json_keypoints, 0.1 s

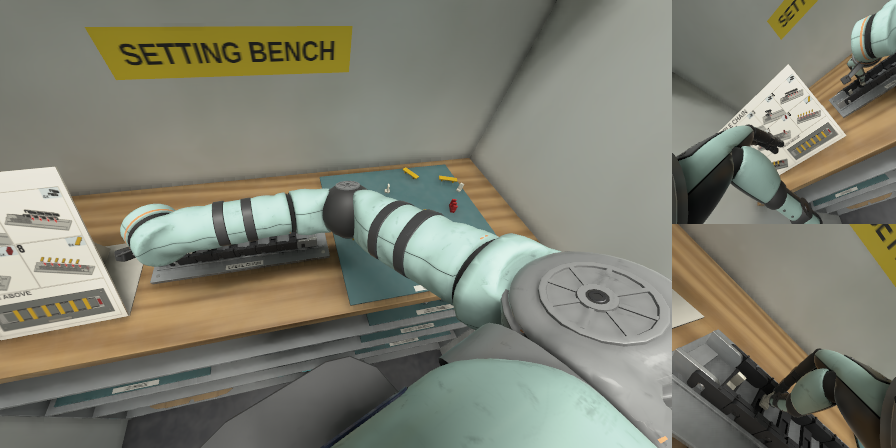R 525 45 60, 7 -2 -100, 92 -38 7, 0, tips 13 34 104, 14 46 106, 5 38 53. L 323 341 264, -1 0 -100, -100 -1 1, 81, tips 13 10 103, 18 -89 104, 3 -90 105. Base. Head -29 47. Camera 107 -36 541, 53 -33 -78, -48 -87 5
{"right": {"points": [516.0, 47.4, 179.7, 515.5, 48.8, 59.2, 533.9, 41.1, 60.7], "thumb": [12.7, 34.2, 104.5], "index": [13.6, 46.0, 105.7], "middle": [5.4, 38.3, 52.5]}, "left": {"points": [323.4, 340.6, 384.2, 272.4, 340.5, 264.6, 373.0, 341.5, 263.9], "thumb": [12.7, 10.3, 103.3], "index": [17.8, -89.0, 104.3], "middle": [3.5, -89.5, 105.2]}, "base": [0.0, 0.0, 0.000], "head": [-0.506, 0.821]}

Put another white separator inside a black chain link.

{"right": {"points": [515.7, 45.9, 175.1, 514.7, 48.7, 54.7, 533.1, 41.0, 56.0], "thumb": [13.7, 42.2, 101.3], "index": [15.1, 37.2, 102.6], "middle": [5.4, 38.2, 52.3]}, "left": {"points": [323.5, 340.5, 384.3, 272.4, 340.4, 264.6, 373.0, 341.4, 263.9]}}
